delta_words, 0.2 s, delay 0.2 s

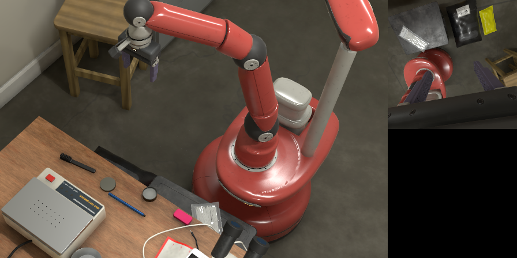R -82 1273 1087, 0 100 -1, -84 0 54, 81. Camera 1413, 5 82 57, 100 -6 0

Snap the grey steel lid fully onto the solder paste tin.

R left 23 down 19 near 94 tipnear 1 ccw 3 tipleft 1 close 17
